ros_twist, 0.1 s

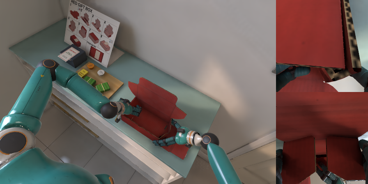R 514 -75 850, -5 77 -63, -100 -6 1, 126, tips 0 -77 145, 12 73 147, -12 77 145. L 532 132 864, 69 -6 -72, 3 100 -6, 37, tips 0 27 130, 12 -26 131, -12 -26 130. Base. Camera 158 -110 1645, 49 29 -82, 59 -80 7

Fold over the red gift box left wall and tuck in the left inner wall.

right_twist: {linear: {x: 0.000, y: 0.000, z: 0.000}, angular: {x: 0.00, y: 0.00, z: 0.00}}
right_gripper: {position: 0.120}
right_thumb: {thumb_x: 0.000, thumb_y: -0.015, thumb_z: -0.011}
right_index: {index_x: 0.000, index_y: 0.017, index_z: -0.004}
right_middle: {middle_x: 0.000, middle_y: 0.000, middle_z: 0.000}
left_twist: {linear: {x: -0.001, y: 0.013, z: -0.004}, angular: {x: 0.11, y: 0.01, z: 0.12}}
left_gripper: {position: 0.029}
left_thumb: {thumb_x: 0.000, thumb_y: -0.010, thumb_z: 0.000}
left_index: {index_x: 0.000, index_y: -0.010, index_z: 0.001}
left_middle: {middle_x: 0.000, middle_y: 0.012, middle_z: 0.000}
cmd_vel: {linear: {x: 0.000, y: 0.000}, angular: {z: 0.00}}
